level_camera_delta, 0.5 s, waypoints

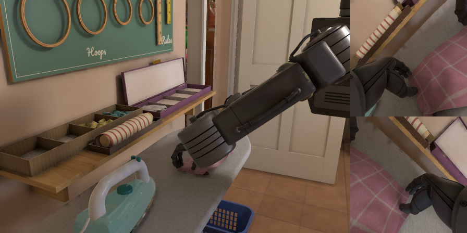R 132 464 1090, -2 100 1, -86 -2 51, 34, tips 12 16 105, 18 62 105, 3 62 105, -11 63 102, -23 64 92. L 38 465 922, -3 100 1, 86 3 -51, 33, tips 12 -16 105, 18 -62 106, 3 -63 106, -11 -63 102, -24 -64 92. Base. Camera 1366, 0 30 95, 100 0 0

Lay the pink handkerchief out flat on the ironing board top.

R502509498500501499501t500501500i500500500m500499500r500499500l500500500 L501509499500499499501t500500500i500500500m500500500r500501500l500500500
